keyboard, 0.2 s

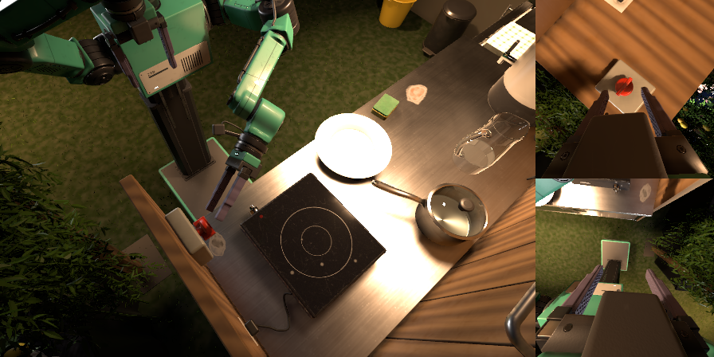R -236 473 491, 0 100 0, -78 0 -62, 80. L -102 612 232, -47 34 -81, 44 -71 -56, 60. Camera 1282, 1 89 45, 100 -1 0

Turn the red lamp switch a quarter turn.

L> a3 f2 s5
